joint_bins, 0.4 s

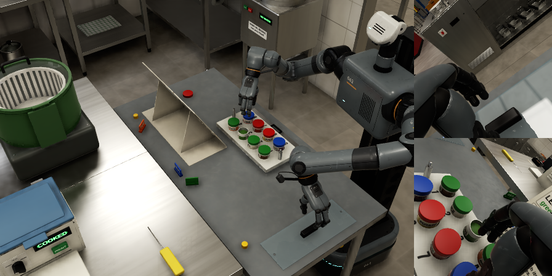R joints 8 49 12 136 71 -95 1, 465 -266 119, -1 1 -100, 78 63 0, 58, tips 16 9 124, 27 84 125, 6 84 125, -13 40 67. L joints 99 69 -102 89 -97 100 -47, 549 308 85, 1 0 -100, 14 -99 0, 50, tips 16 -13 123, 27 -80 125, 6 -80 125, -13 -40 66. Torso joints 581. Base. Camera 1240 1019 1349, -29 -67 -68, -90 43 -3

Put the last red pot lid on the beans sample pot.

128 135 143 94 118 134 122 169 128 128 128 128 128 128 128 128 128 128 128 128 128 128 128 128 128 128 128 133 128 128 128 128 128 128 128 128 128 128 128 128 128 128 128 128
